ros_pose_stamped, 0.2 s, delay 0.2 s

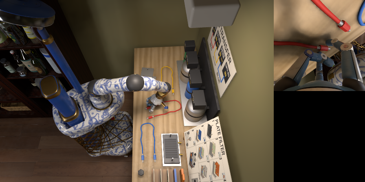R 371 -156 772, -41 6 -91, -90 14 41, 41, tips 0 28 102, 25 14 146, -25 14 147. Base. Camera 88 -752 2154, 15 48 -86, 90 -42 -7
pose: {position: {x: 0.3707, y: -0.1557, z: 0.7724}, orientation: {x: 0.635, y: -0.743, z: -0.160, w: 0.137}}
gripper: {position: 0.0406}
thumb: {thumb_x: 0.0000, thumb_y: 0.0283, thumb_z: 0.1022}
index: {index_x: 0.0246, index_y: 0.0139, index_z: 0.1465}
middle: {middle_x: -0.0246, middle_y: 0.0139, middle_z: 0.1467}
base: {forward: 0.0000, left: 0.0000, turn_left: 0.000}

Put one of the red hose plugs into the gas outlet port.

pose: {position: {x: 0.3706, y: -0.1557, z: 0.7724}, orientation: {x: 0.635, y: -0.743, z: -0.160, w: 0.137}}
gripper: {position: 0.0082}
thumb: {thumb_x: 0.0000, thumb_y: 0.0282, thumb_z: 0.1020}
index: {index_x: 0.0054, index_y: 0.0027, index_z: 0.1384}
middle: {middle_x: -0.0045, middle_y: 0.0027, middle_z: 0.1386}
base: {forward: 0.0001, left: 0.0001, turn_left: 0.000}
